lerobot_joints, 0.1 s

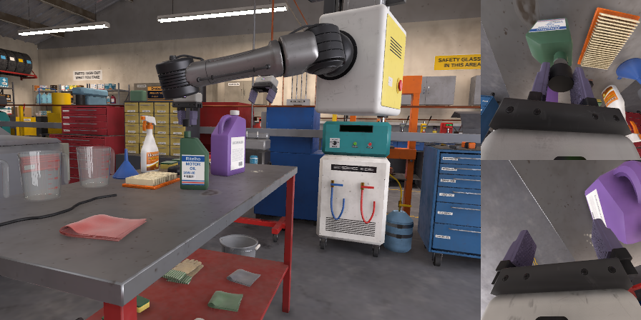R joints 122 52 -120 111 -59 58 144, 491 -202 1232, 6 43 -90, 99 -12 0, 90. L joints 75 35 -70 93 78 -102 162, 565 177 1129, -1 0 -100, 96 29 0, 34. Torso joints 460. Base. Camera -302 1054 1135, 58 -81 -12, -81 -58 2
{"right_j1.pos": 121.6, "right_j2.pos": 52.2, "right_j3.pos": -119.9, "right_j4.pos": 111.2, "right_j5.pos": -58.8, "right_j6.pos": 58.0, "right_j7.pos": 144.1, "right_grip.pos": 96, "left_j1.pos": 74.9, "left_j2.pos": 34.5, "left_j3.pos": -70.4, "left_j4.pos": 92.9, "left_j5.pos": 78.2, "left_j6.pos": -101.5, "left_j7.pos": 162.1, "left_grip.pos": 37, "t1.pos": 460.4, "forward.pos": 0.0, "left.pos": 0.0, "turn_left.pos": 0.0}

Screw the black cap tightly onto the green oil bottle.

{"right_j1.pos": 116.9, "right_j2.pos": 50.5, "right_j3.pos": -117.6, "right_j4.pos": 112.1, "right_j5.pos": -56.2, "right_j6.pos": 50.2, "right_j7.pos": 139.5, "right_grip.pos": 96, "left_j1.pos": 75.0, "left_j2.pos": 34.5, "left_j3.pos": -70.3, "left_j4.pos": 92.9, "left_j5.pos": 78.3, "left_j6.pos": -101.6, "left_j7.pos": 162.1, "left_grip.pos": 32, "t1.pos": 459.8, "forward.pos": 0.0, "left.pos": -0.1, "turn_left.pos": 0.0}
